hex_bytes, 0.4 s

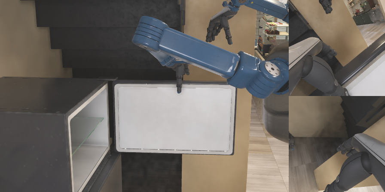R 415 254 2213, 0 100 0, -58 0 81, 136, tips 21 -15 175, 30 148 177, 6 149 178, -18 150 173, -40 147 146. L 202 454 2075, 19 91 37, -31 42 -85, 136, tips 21 16 175, 30 -147 178, 5 -149 178, -18 -150 173, -39 -142 148. Camera 1945, 0 25 97, 100 1 0

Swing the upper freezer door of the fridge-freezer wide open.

7F280680380080080000080080080080080080080080080080080080080080080073D6008B48917F670A0008007F2801800800800800800800800800800800800800
